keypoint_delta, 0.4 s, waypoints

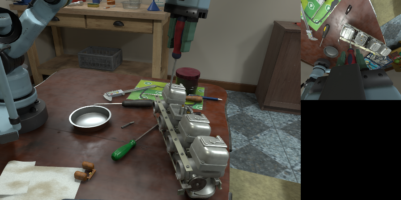R 77 152 579, -11 99 -6, 73 4 -68, 32. Camera 424, 1 48 88, 100 -3 0

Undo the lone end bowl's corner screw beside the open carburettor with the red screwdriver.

R500500501540506505457495492
